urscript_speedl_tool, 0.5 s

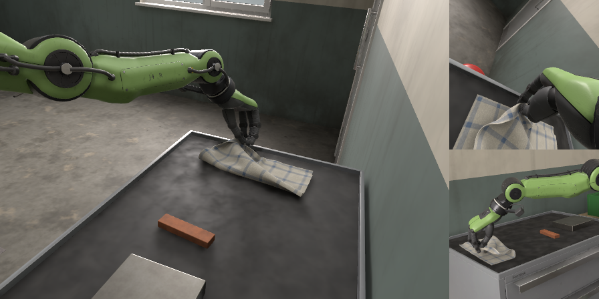R 72 351 744, 24 96 -17, 65 -3 76, 0, tips 15 50 121, 23 59 127, 3 53 125, -12 48 122. Camera 391, 4 46 89, 100 -8 0

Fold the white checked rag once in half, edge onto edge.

speedl(in_tool([-0.030, -0.005, -0.048, 0.09, -0.05, -0.08]), a=5)
rq_move(255)
set_thumb([0.000, 0.000, 0.000])
set_index([0.000, 0.000, 0.000])
set_middle([0.000, 0.000, 0.000])
set_ring([0.000, 0.000, 0.000])
